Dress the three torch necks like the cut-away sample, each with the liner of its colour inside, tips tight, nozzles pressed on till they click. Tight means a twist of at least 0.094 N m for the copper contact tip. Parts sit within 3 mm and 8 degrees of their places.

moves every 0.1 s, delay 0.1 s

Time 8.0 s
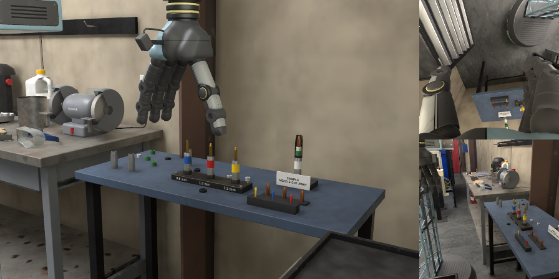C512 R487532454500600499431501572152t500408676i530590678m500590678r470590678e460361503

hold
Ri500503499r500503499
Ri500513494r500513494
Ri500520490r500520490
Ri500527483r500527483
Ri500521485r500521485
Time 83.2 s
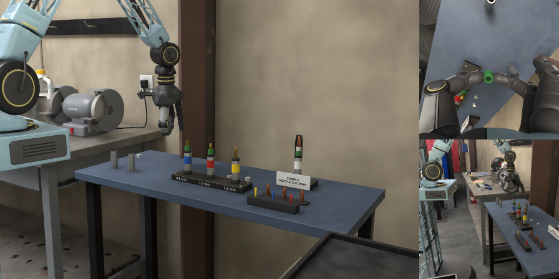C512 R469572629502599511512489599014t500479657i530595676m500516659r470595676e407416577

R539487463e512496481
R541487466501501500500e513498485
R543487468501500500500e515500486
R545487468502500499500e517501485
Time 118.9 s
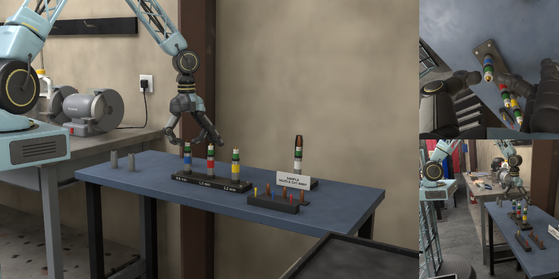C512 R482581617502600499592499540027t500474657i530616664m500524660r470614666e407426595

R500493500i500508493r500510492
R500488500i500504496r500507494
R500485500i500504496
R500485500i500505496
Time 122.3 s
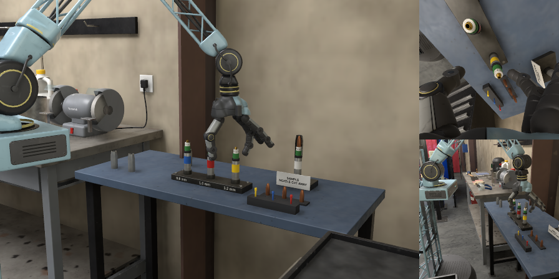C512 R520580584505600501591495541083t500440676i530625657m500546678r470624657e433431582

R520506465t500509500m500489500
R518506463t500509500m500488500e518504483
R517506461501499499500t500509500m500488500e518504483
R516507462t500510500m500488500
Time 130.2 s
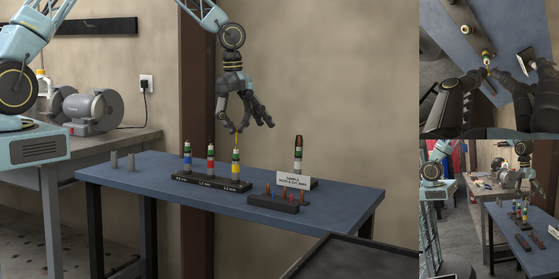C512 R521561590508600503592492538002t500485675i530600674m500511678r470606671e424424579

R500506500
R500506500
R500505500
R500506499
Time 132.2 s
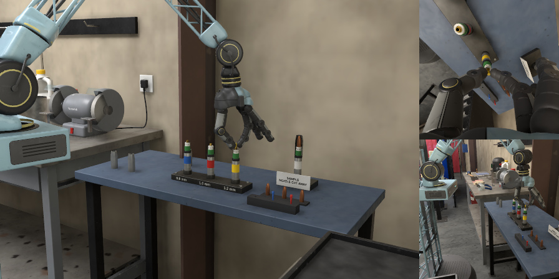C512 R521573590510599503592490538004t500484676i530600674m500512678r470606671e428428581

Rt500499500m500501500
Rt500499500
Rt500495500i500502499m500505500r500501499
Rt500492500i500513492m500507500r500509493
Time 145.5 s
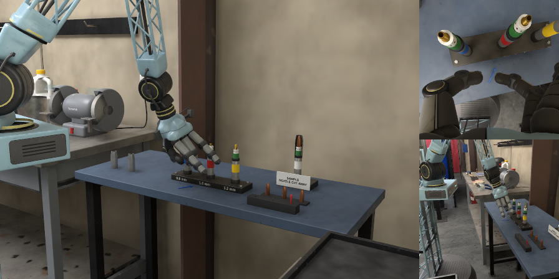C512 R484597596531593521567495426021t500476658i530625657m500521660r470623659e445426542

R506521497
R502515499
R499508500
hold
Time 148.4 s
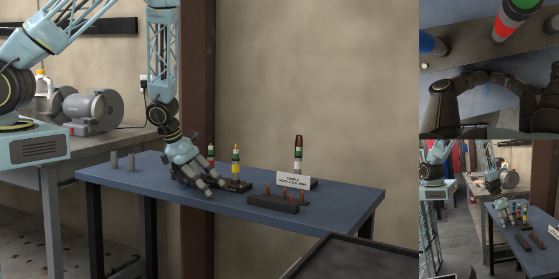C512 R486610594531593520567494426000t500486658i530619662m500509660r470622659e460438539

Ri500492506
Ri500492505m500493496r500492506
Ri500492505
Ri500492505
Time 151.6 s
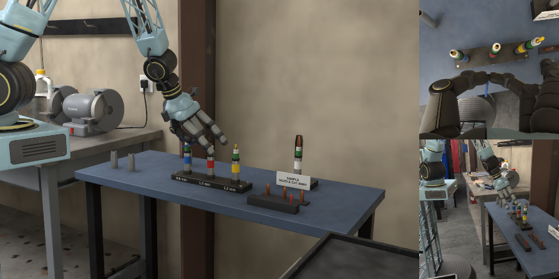C512 R489572596534589530572496431000t500486658i530604671m500509660r470604672e422411535

R516476516503492499500i500502499r500502499
R519481520502490499500i500504497r500504497
R521485522502489499500i500504498m500497498r500504497
R524489526502488498500i500502499r500502499
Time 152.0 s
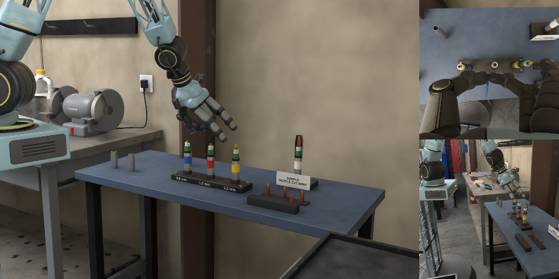C512 R496563604530588537580497440000t500486658i530607670m500509661r470607670e420410536

R527492528502486498500i500501499r500502499
R529496530501485498500i500499500m500496498r500500501
R529501531501485498500t500503498i500498501r500497502
R528505530500485498500i500495503m500495497r500495503
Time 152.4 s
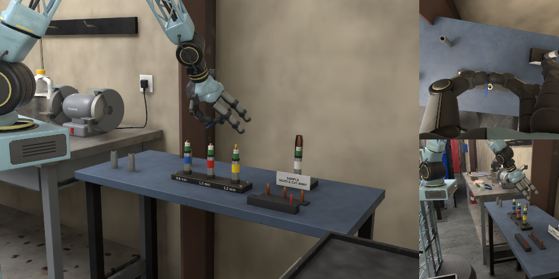C512 R508562617524587544592495460000t500486658i530607670m500509660r470607670e430415538

R526508527500484498500t500504498i500493504m500494497
R523512525499484497500i500492504m500493496r500494503
R521516522498485496500i500493504r500494503
R518520520497486495500t500505497i500495503r500494503
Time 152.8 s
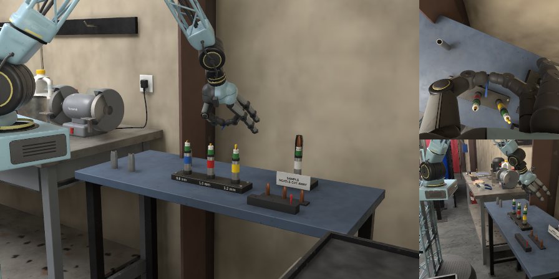C512 R516566626517587546597492479000t500486658i530599674m500509660r470601673e443424542

R515523518496487494500i500496502r500494503
R513528515495488494500
R510532512494488495500
R508536510494489496500
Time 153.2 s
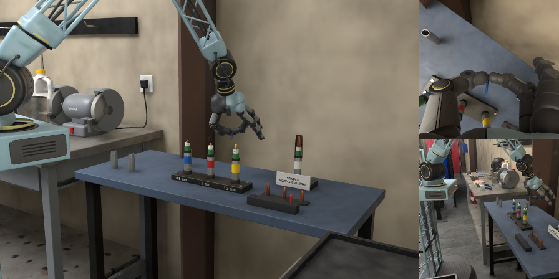C512 R522577632515589543599484498000t500486658i530595676m500509660r470596676e452432549

R506539507494490497500
R504542505494492498500
R502546502495494499500
R500544502496495500500
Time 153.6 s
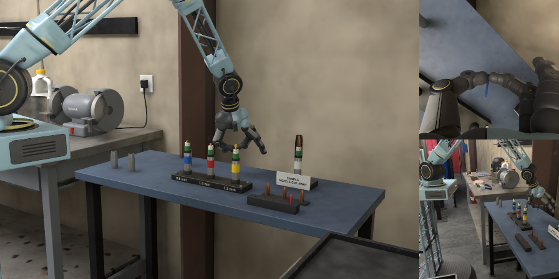C512 R524594635512592538598482511000t500486658i530595676m500509660r470595676e460443558

R500540500497497501500
R500530500497498502500
R500523500t500504498m500495497
R500512500499500501500t500502499i500504498m500497499r500503498
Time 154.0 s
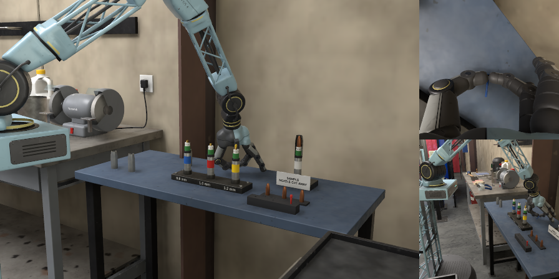C512 R524607635509594534598485516000t500486658i530595676m500509660r470595676e466452562

R499505500i500508496r500508496
R500501500i500510495m500496498r500509496
Rt500503498m500495497r500506497
Rm500497498
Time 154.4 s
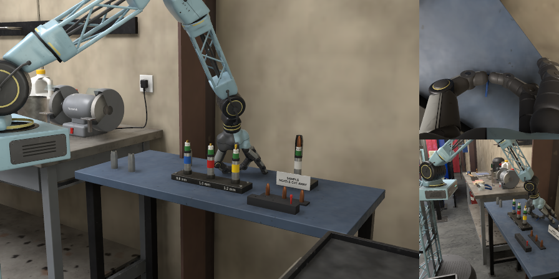C512 R524609635509594534598485515000t500486658i530605671m500509661r470604672e466453563

Ri500503498r500503498
Ri500503498r500504498
R500500500t500502499i500503498r500504498
R500502500
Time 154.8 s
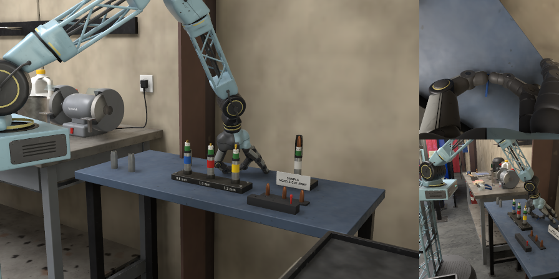C512 R524609635509594534598485515000t500486658i530607670m500509661r470608669e466453563

R500503500
R500503500i500501499r500501499
Rt500501499m500499499
Rt500499500i500499500m500501500r500500501
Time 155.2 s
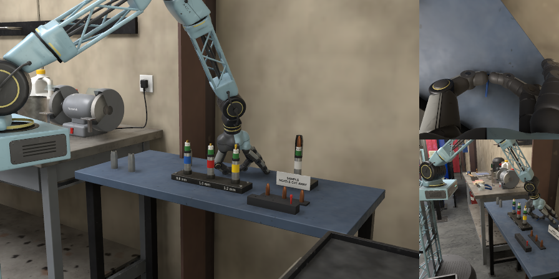C512 R524610635509594534598485515000t500486658i530608669m500509660r470609669e467454563

Ri500499501
Rm500501500r500499501
Rt500498500m500502500
Rt500497500m500503500
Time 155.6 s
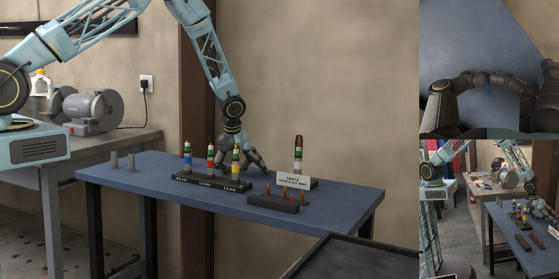C512 R524610635509594534598485515002t500485658i530608669m500510660r470609669e467454563

Rt500493500i500503498m500506500r500503498
Rt500493501i500510493r500509493
Rt500494501i500513491r500509493
Ri500511492r500510492
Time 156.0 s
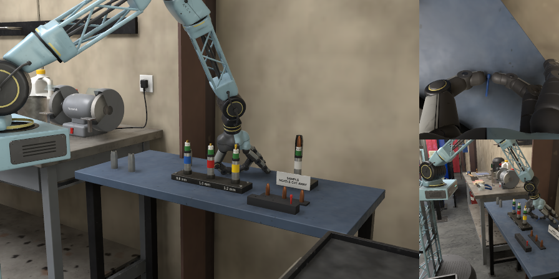C512 R524610635509594534598485515013t500480657i530616664m500516660r470616664e467454563

R500500500t500493501i500507494m500504500r500508494
R500498500t500491501i500504496m500505499
R499497500497501500500m500504500r500502498
R499495501493501500500t500496501i500502498m500502500r500502498
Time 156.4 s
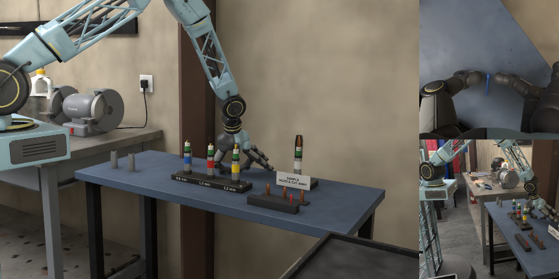C512 R524609634509594532598486515025t500472658i530623658m500520660r470622660e466453564

R499494502490501499500t500502500r500503497
R500494501487502499500t500505500r500504496
R500495501485503499500e471498549
R500495502483503499500e471503550
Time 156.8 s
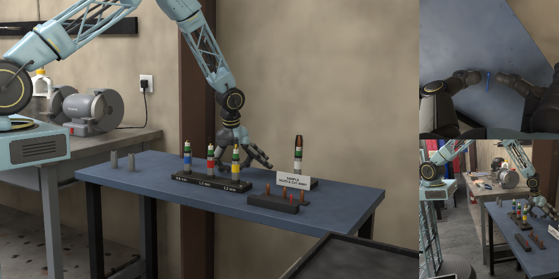C512 R524607635510598515598488514022t500475658i530624657m500521660r470622660e456451580

R500496501482503498500t500502500r500505496
R501496501481503498500
R500496502481503498500r500502498
R500496502481503499500
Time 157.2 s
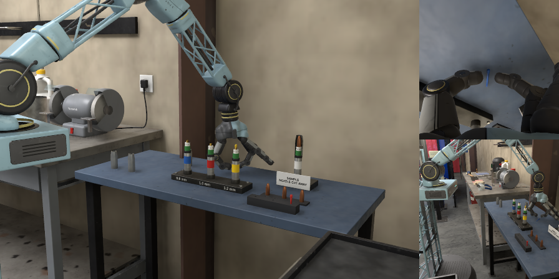C512 R524605634512599494599489513021t500477658i530624657m500521660r470625656e445455599

R500496501481502499500
R500497501481502498500
R500499502483502498500
R500498502484503498500
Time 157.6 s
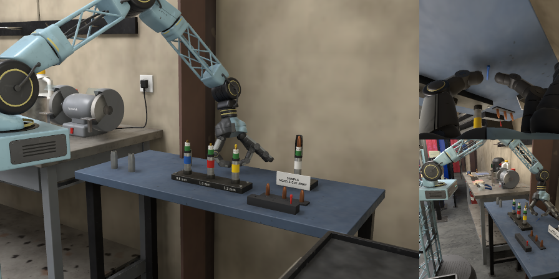C512 R524604634513595470599491512021t500477658i530624657m500521660r470625657e438463613

R501499501486502499500
R500500501487502499500
R500500500491501499500
hold
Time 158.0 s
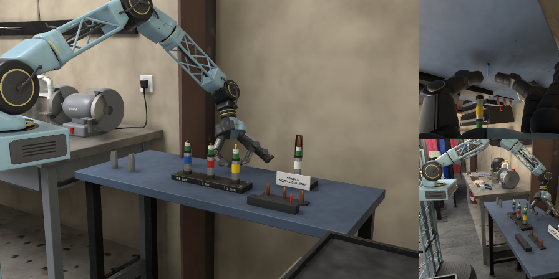C512 R524603635513588455599491511021t500477658i530624657m500521660r470625657e435472621

hold
hold
hold
R501507500
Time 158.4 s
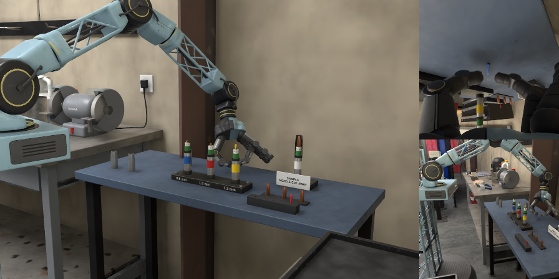C512 R524603634513588454599491511021t500477658i530624657m500521660r470625657e435472621

R502512500499500500500t500502500m500499500
R502515499t500502499i500499501m500497499r500499501
R501512500t500501500i500501500m500499500r500499500
R500509499i500500501m500499500
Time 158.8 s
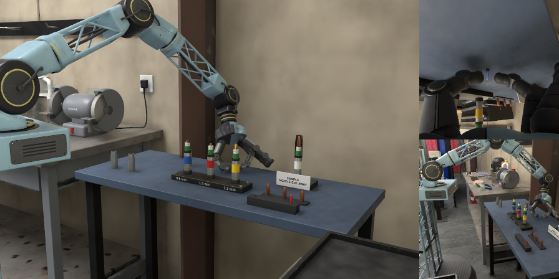C512 R525608634513587453599491511018t500478658i530625657m500519660r470624658e436477622

R500506500t500502499i500497503m500496499r500498502
Rt500499500i500499501m500500501r500502499
Rt500501500i500499500m500498499r500499501
Rt500503499i500498502m500495498r500494505
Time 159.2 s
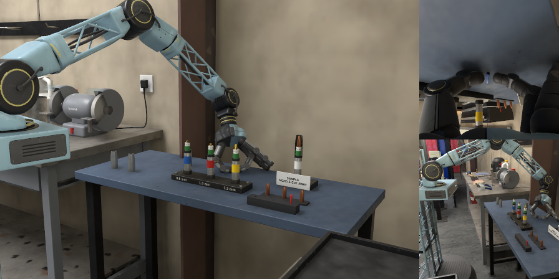C512 R525609634513587453599491511015t500479657i530622659m500517660r470624658e437477622

Rt500505499i500493506m500493497r500493506
Ri500491507r500492506
Rt500504499i500490508m500496498r500492506
Rt500503499m500497499r500492506
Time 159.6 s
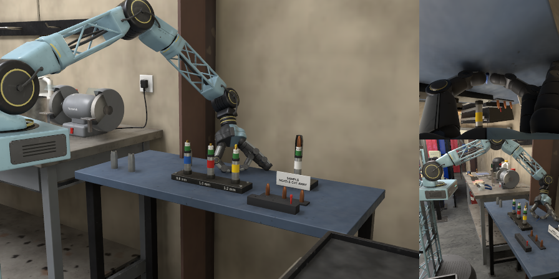C512 R525609635514588454599490511004t500483656i530619662m500511657r470614665e436477623

Rt500503500i500491507m500497500r500492505
Rt500503500i500490508m500497500r500492505
Rt500503500m500497500r500492505
Rt500503500m500497500r500492505
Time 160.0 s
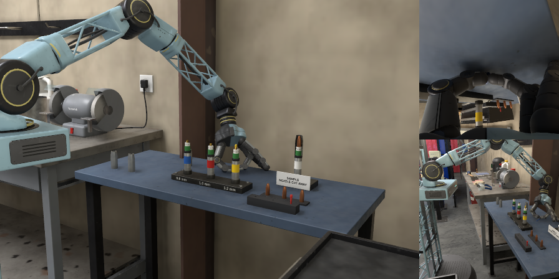C512 R525609635514588454599489511000t500486656i530617664m500508657r470605672e436477623

Rt500503499m500497499r500494503
Rt500504499m500496499r500497501
Rr500498500
Rr500497501
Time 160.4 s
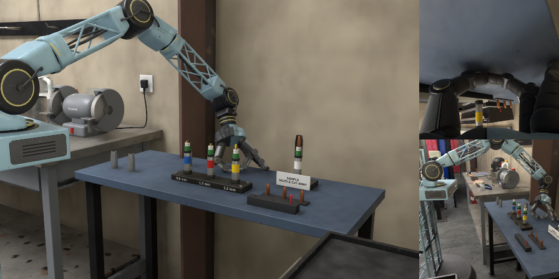C512 R525609635515588454599489511000t500488656i530617664m500507658r470598675e436477623

Rr500496502
Rt500504499
hold
Rm500495498
hold
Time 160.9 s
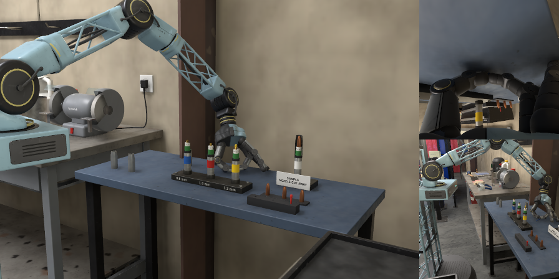C512 R525609635515588454599489511000t500489657i530617664m500507658r470595677e436477623

hold
R500500500500500500500
hold
hold
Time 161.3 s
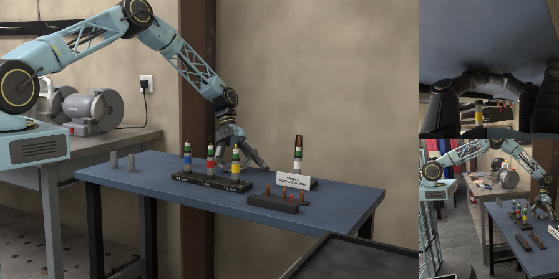C512 R525609635516588454599488511000t500489657i530614666m500507658r470594677e435476623

Ri500493505
hold
Ri500494504
Rt500503498i500498501m500496498r500501499
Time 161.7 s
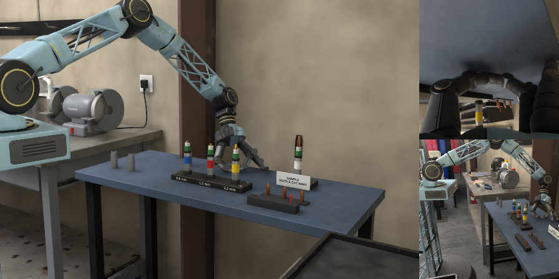C512 R525609635516588454599488511000t500489657i530613667m500507658r470594677e435476623

R499500500t500498499i500502499m500501499r500510494
R499499499500500502500t500491501i500506495m500510501r500517491
R499498499503500504500t500487502i500508494m500514502r500523486
R499498498506499505500t500490501i500509492r500519487
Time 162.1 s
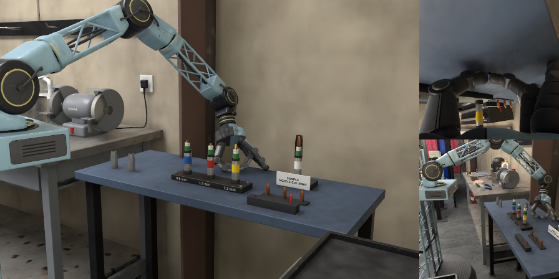C512 R525609635514588455599490511011t500482658i530619662m500516659r470611667e436475622

Rr500513489
Rr500507494
Rt500499500m500500499
R500500500t500501500m500499500
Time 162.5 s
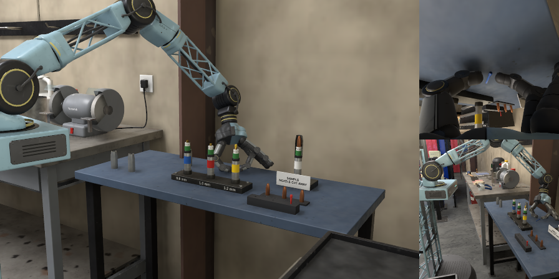C512 R524608634512590459599492511022t500476658i530625657m500521660r470625657e438473619

Rt500501500
hold
hold
R501500499500505500500
R502501499500511499500
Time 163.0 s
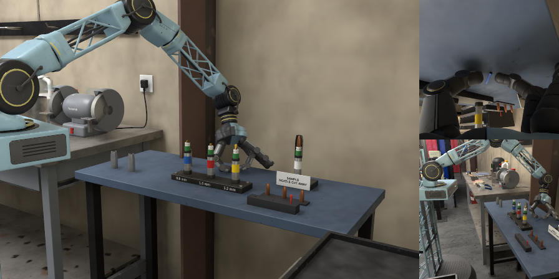C512 R524608634511591459599492509020t500477658i530625657m500521660r470625657e438474619

R504502498500514499500
R504503498501513499500m500499500
R503503497501509500500
R501502499t500502499i500498502m500496498r500498502
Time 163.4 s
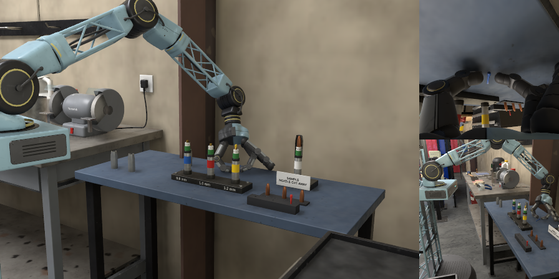C512 R526609633505591458599491493020t500477657i530625657m500520660r470625657e441477619

R500502500t500504499i500494505m500494497r500493506
Ri500493506r500493506
R500502500i500492506m500496499r500492506
Rt500502500i500492506m500497500r500492506
